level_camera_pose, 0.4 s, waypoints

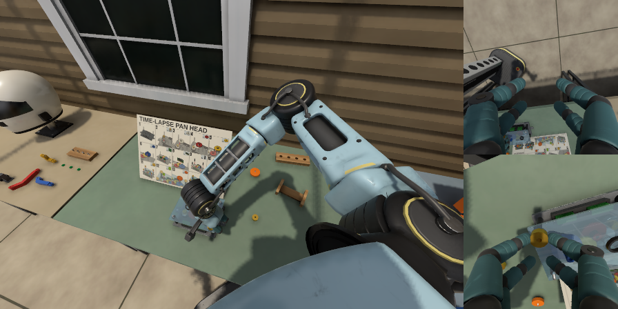R -63 586 214, 7 99 10, -85 1 52, 19, tips 18 -19 131, 19 16 130, -19 15 130, -19 -15 130. L -500 304 -155, 0 100 0, -91 0 42, 40, tips 19 28 131, 19 -28 131, -19 -28 131, -19 27 131. Base. Head -30 48. Camera 675, 0 74 67, 100 0 0
R484646304507599510415501552019t500500500i500500500m500500500r500500500 L375576211500600500409500542040t500500500i500500500m500500500r500500500 B500500500 E500500

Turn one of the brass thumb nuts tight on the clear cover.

R486646300513599500501500600003t500515494i500482493m500485493r500515494 Lr500501500
